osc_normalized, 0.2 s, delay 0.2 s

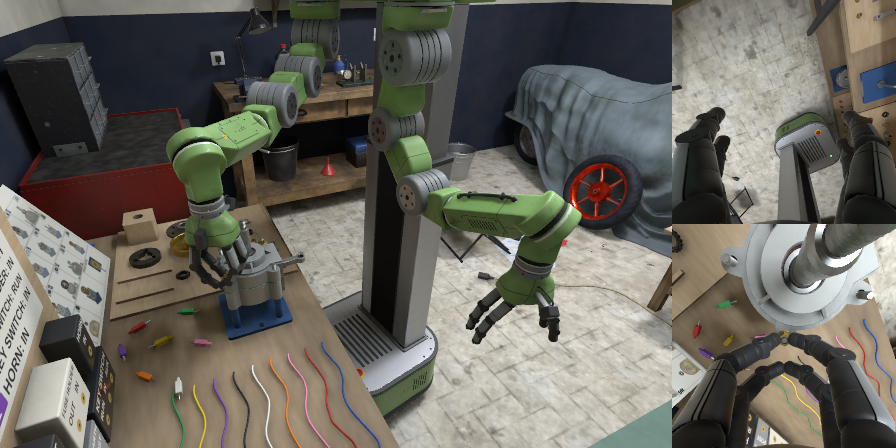R 556 214 162, -1 0 -100, -74 67 0, 6, tips 19 -10 147, 18 12 147, -18 6 145, -18 -6 144. L 114 573 70, 0 0 -100, 85 -53 0, 126, tips 18 74 147, 18 -74 147, -18 -74 147, -18 74 147. Base. Camera 693 832 645, -47 -71 -52, -83 55 -1

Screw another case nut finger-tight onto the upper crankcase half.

[0.006, -0.041, 0.001, -0.002, 0.000, -0.618, 1.00, 0.000, 0.000, 0.000, 0.000, -0.007, -0.004, 0.000, 0.000, 0.000, 0.000, 0.000, 0.000, 0.000, 0.000, 0.000, 0.000, 0.000, 0.000, -1.00, 0.000, 0.000, 0.000, 0.000, 0.000, 0.000, 0.000, 0.000, 0.000, 0.000, 0.000, 0.000, 0.000, 0.000, 0.000]
